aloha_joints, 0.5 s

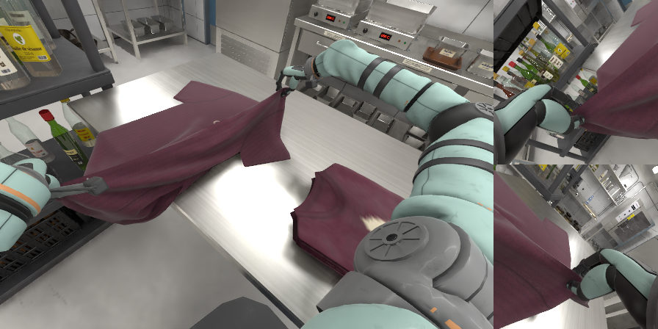R joints 38 93 -25 83 113 -51 5, 575 -518 135, 17 2 -99, 98 14 17, 0, tips 13 37 102, 18 48 105, 5 48 104. L joints 100 53 -77 129 89 -120 146, 487 83 136, 18 3 -98, -97 -14 -18, 0, tips 14 -39 102, 18 -50 105, 2 -42 103. Torso joints 180. Base. Head -35 40. Camera 170 -51 473, 48 -44 -76, -56 -82 12
[1.738, 0.922, -1.344, 2.260, 1.560, -2.088, 2.551, 0.00, 0.014, -0.039, 0.102, 0.018, -0.050, 0.105, 0.002, -0.042, 0.103, 0.662, 1.631, -0.435, 1.450, 1.977, -0.883, 0.094, 0.00, 0.013, 0.037, 0.102, 0.018, 0.048, 0.105, 0.005, 0.048, 0.104, 0.180, 0.000, 0.000, 0.000, -0.610, 0.699]

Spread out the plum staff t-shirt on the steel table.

[1.744, 1.107, -1.243, 2.312, 1.470, -2.018, 2.360, 0.00, 0.018, -0.066, 0.086, 0.016, -0.026, 0.094, 0.004, -0.037, 0.100, 0.638, 1.755, -0.394, 1.633, 1.847, -0.707, 0.301, 0.00, 0.017, 0.063, 0.086, 0.017, 0.027, 0.094, 0.004, 0.037, 0.099, 0.180, 0.000, 0.000, 0.000, -0.609, 0.699]
